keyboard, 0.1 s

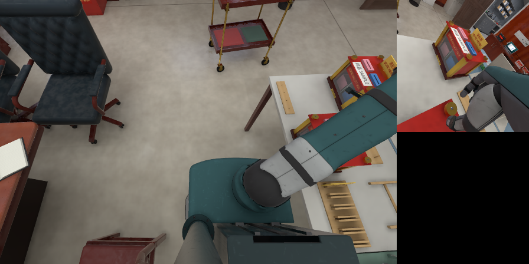R 700 677 410, 0 100 -2, 83 1 55, 28, tips 15 17 124, 15 76 125, 7 43 75. Base. Head 0 66. Camera 1716, 0 91 41, 100 0 0

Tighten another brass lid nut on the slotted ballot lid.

> f6
